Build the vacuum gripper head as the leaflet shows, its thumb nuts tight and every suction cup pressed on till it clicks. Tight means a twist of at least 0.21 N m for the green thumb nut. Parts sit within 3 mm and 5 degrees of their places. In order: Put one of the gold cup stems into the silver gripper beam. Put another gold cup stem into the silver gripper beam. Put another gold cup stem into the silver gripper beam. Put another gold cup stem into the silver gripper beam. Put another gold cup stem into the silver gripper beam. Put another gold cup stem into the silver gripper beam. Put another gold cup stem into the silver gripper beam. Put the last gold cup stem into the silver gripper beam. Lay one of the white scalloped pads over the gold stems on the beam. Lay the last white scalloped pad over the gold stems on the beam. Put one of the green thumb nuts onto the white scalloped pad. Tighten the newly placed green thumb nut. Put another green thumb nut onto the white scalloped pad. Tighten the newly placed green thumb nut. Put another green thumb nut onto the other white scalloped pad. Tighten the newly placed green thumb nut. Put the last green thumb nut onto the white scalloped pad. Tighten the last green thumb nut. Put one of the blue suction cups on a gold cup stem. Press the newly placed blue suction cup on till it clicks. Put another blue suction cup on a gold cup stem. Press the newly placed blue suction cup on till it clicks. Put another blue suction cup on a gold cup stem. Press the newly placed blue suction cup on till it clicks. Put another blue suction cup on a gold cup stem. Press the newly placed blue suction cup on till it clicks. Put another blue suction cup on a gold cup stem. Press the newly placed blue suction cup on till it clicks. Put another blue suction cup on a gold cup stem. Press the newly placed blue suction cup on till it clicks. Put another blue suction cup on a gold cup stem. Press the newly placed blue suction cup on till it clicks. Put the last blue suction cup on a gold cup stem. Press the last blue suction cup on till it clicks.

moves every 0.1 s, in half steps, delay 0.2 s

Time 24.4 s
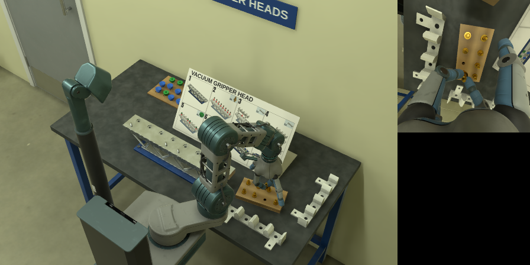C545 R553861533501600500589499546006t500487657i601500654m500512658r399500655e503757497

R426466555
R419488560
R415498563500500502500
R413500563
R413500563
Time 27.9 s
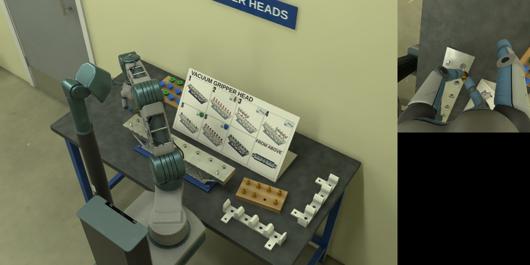C545 R420849630500600500589500546006t500487657i599500655m500512658r401500655e445771563

R500524498
R500528498
R500524498
R500524498
R500522500
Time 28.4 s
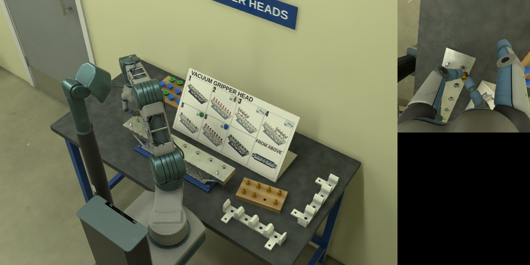C545 R420853629500600500589500546006t500487657i599500655m500512658r401500655e445771564

R500514500
hold
hold
hold
R500504498
R500506498
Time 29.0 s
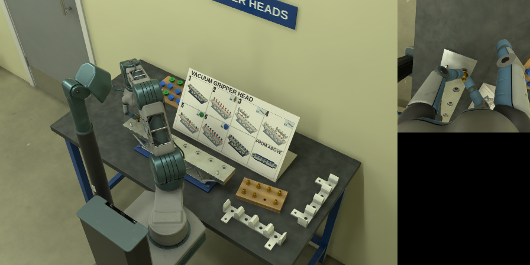C545 R420857629500600500589500546006t500487657i599500655m500512658r401500655e445772565

R500508498
R500508498
R500510500
R500508500
hold
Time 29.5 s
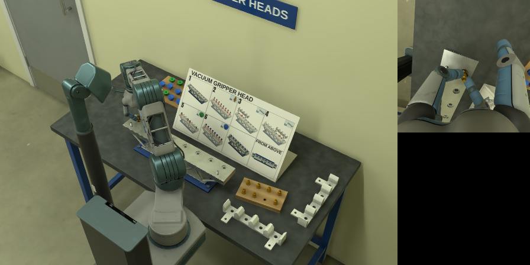C545 R420859629500600500589500546006t500487657i599500655m500512658r401500655e445772565

hold
hold
R502504500
R502506500
R500508500
R500506500
